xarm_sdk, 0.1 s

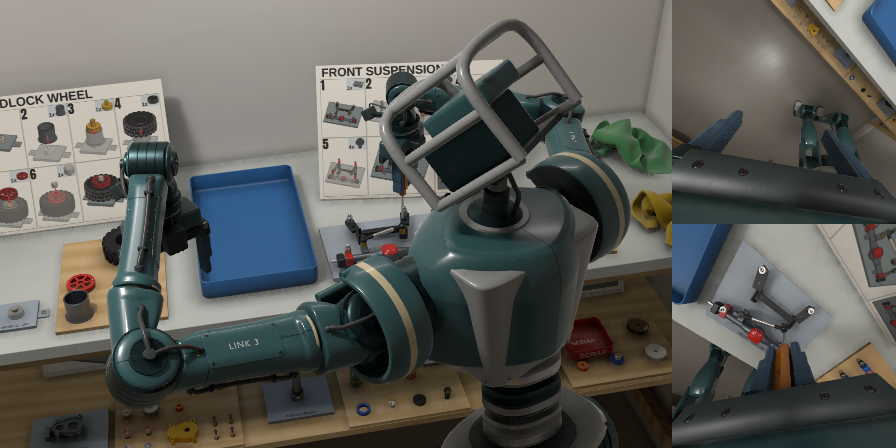R 487 -225 156, 0 0 -100, 39 -92 0, 20. L 339 372 308, 0 0 -100, 0 -100 0, 110. Base. Camera -733 849 1213, 65 -49 -58, -61 -79 -3
right.set_servo_cartesian([487.1, -225.1, 156.0, 179.8, -0.1, 23.2])
right.set_gripper_position(156)
left.set_servo_cartesian([338.9, 372.0, 308.0, 179.9, 0.0, 0.1])
left.set_gripper_position(850)
base.move(0.0, 0.0, 0.0)

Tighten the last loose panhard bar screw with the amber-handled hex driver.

right.set_servo_cartesian([487.0, -226.1, 154.6, 179.8, -0.1, -2.8])
right.set_gripper_position(115)
left.set_servo_cartesian([338.9, 371.8, 308.2, 180.0, 0.0, 0.1])
base.move(-0.1, -0.1, 0.0)
